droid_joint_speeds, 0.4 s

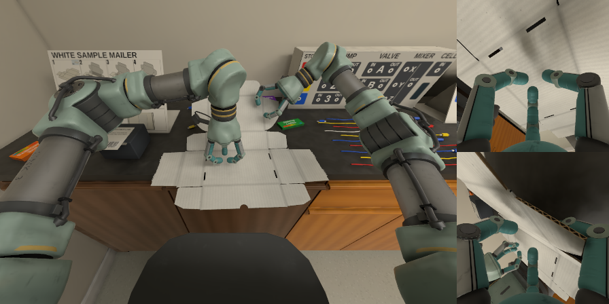R joints 88 28 -59 55 -105 113 -68, 628 -129 95, -2 71 -71, -47 -63 -62, 49, tips 0 -33 133, 27 17 133, -28 16 133. L joints 100 15 -81 102 -121 123 47, 438 9 39, 0 0 -100, 100 3 0, 22, tips 0 24 141, 14 -8 138, -14 -8 138. Torso joints 292. Base. Head 0 43. Camera 111 -3 376, 73 0 -69, 0 -100 0

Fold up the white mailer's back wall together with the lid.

[-0.01, 0.00, 0.00, -0.01, 0.00, 0.00, -0.01, 0.66, 0.000, 0.000, 0.000, 0.003, -0.003, 0.000, 0.000, 0.000, 0.000, -0.05, 0.45, 0.08, 0.23, -0.08, 0.14, 0.47, 0.64, 0.000, 0.049, 0.026, 0.069, -0.039, 0.040, -0.070, -0.040, 0.042, 0.001, 0.000, 0.000, 0.000, 0.00, 0.00]
